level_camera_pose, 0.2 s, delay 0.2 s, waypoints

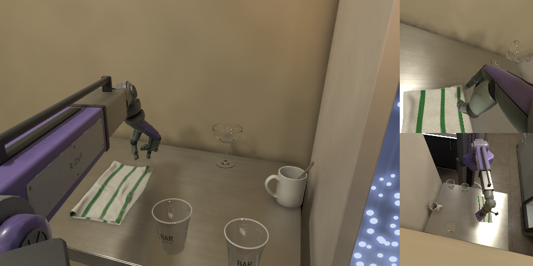R -182 460 910, -19 97 -15, 77 24 59, 13, tips 15 26 123, 15 70 123, 6 37 88, -9 31 79, -18 32 70. Camera 526, 1 38 92, 100 -2 0
R455615477481597485577524559013t500500500i500500500m500500500r500500500l500500500

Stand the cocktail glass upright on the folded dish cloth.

R454615477481597485577524559093t500438483i506557479m498593517r496592527l485581518
